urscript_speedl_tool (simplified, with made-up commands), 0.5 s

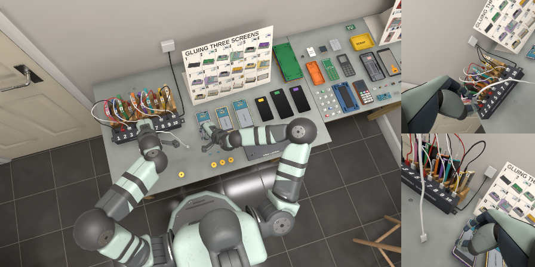R 33 1159 312, -33 94 -9, -27 0 96, 12, tips 13 22 105, 13 56 106, 5 37 62, -8 34 55. L -172 953 261, -14 99 -3, 28 1 -96, 4, tips 11 -28 104, 13 -51 105, 6 -38 52, -8 -36 47. Base. Camera 1253, 2 96 26, 100 -2 0

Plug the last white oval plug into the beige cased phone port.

right: speedl(in_tool([0.012, -0.046, 0.064, -0.09, -0.09, 0.28]), a=5)
right: rq_move(218)
right: set_thumb([0.000, 0.000, 0.000])
right: set_index([0.000, 0.000, 0.000])
right: set_middle([0.000, 0.000, 0.000])
right: set_ring([0.000, 0.000, 0.000])
left: speedl(in_tool([0.001, 0.000, 0.000, 0.00, 0.00, 0.00]), a=5)
left: rq_move(255)
left: set_thumb([0.000, 0.000, 0.000])
left: set_index([0.000, 0.000, 0.000])
left: set_middle([0.000, 0.000, 0.000])
left: set_ring([0.000, 0.000, 0.000])
set_base([0.000, 0.000, 0.000])
